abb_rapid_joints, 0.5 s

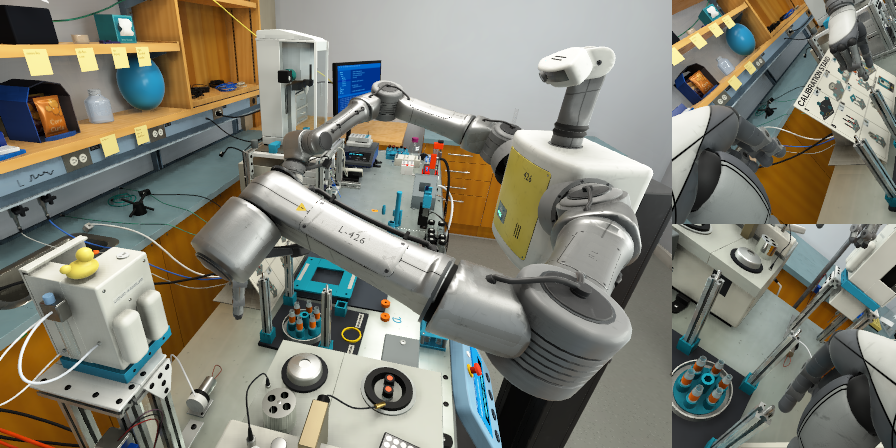R joints 97 49 -93 91 121 -41 -27, 694 -55 257, 0 0 -100, 23 97 0, 22, tips 14 24 134, 16 78 135, 7 46 80, -11 43 71. L joints 68 73 -50 84 121 -59 -38, 725 336 351, 13 -23 -96, -50 83 -26, 104, tips 9 10 133, 25 -112 135, 6 -113 135, -11 -113 131. Torso joints 856. Base. Camera 528 829 731, 4 -89 -46, -100 -6 3
T_ROB_R: MoveAbsJ [96.8,49.0,-93.2,91.4,121.1,-40.6,-27.4], vmax, fine, tool0;
T_ROB_R: g_MoveTo 22.2;
T_ROB_R: Set_thumb [14.1,23.6,134.3];
T_ROB_R: Set_index [16.3,77.6,135.4];
T_ROB_R: Set_middle [7.0,46.4,79.5];
T_ROB_R: Set_ring [-10.6,43.3,71.1];
T_ROB_L: MoveAbsJ [68.5,72.7,-50.2,83.9,121.5,-59.2,-38.3], vmax, fine, tool0;
T_ROB_L: g_MoveTo 103.7;
T_ROB_L: Set_thumb [8.8,10.0,133.1];
T_ROB_L: Set_index [24.9,-112.4,134.9];
T_ROB_L: Set_middle [6.5,-112.7,135.3];
T_ROB_L: Set_ring [-11.4,-113.2,131.3];
Set_torso [855.9];
Set_base [0.0,0.0,0.0];

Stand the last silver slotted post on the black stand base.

T_ROB_R: MoveAbsJ [92.1,63.6,-90.6,96.7,125.8,-46.3,-39.4], vmax, fine, tool0;
T_ROB_R: g_MoveTo 22.4;
T_ROB_R: Set_thumb [13.7,23.6,134.3];
T_ROB_R: Set_index [16.0,77.1,135.4];
T_ROB_R: Set_middle [7.0,46.6,79.7];
T_ROB_R: Set_ring [-10.6,43.0,71.4];
T_ROB_L: MoveAbsJ [68.4,72.7,-50.2,83.7,121.5,-59.2,-38.4], vmax, fine, tool0;
T_ROB_L: Set_thumb [8.8,9.9,133.1];
T_ROB_L: Set_index [24.9,-112.5,134.8];
T_ROB_L: Set_middle [6.4,-112.6,135.3];
Set_base [-0.1,0.0,0.0];
